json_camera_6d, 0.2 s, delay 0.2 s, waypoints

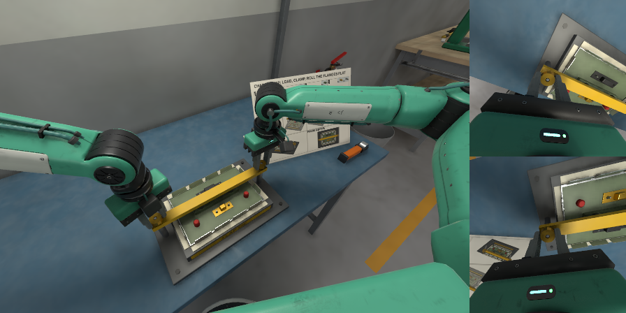R 82 20 582, 0 71 71, -84 38 -38, 29. L -193 148 452, -1 71 71, 65 -53 54, 28. Base. Head -10 45. Camera 1397, 0 -70 -71
{"right": {"position": [0.082, 0.020, 0.582], "rotation": [0.540, 0.597, -0.593, -0.842, 0.380, -0.384], "gripper": 0.029}, "left": {"position": [-0.193, 0.148, 0.452], "rotation": [-0.760, -0.464, 0.456, 0.650, -0.534, 0.540], "gripper": 0.028}, "base": [0.000, 0.000, 0.000], "head": [-0.176, 0.786]}

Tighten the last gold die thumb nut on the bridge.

{"right": {"position": [0.083, 0.020, 0.582], "rotation": [-0.361, 0.660, -0.658, -0.932, -0.260, 0.252], "gripper": 0.000}, "left": {"position": [-0.192, 0.148, 0.453], "rotation": [0.069, -0.707, 0.704, 0.998, 0.052, -0.044], "gripper": 0.000}, "base": [0.000, 0.000, 0.000], "head": [-0.175, 0.786]}
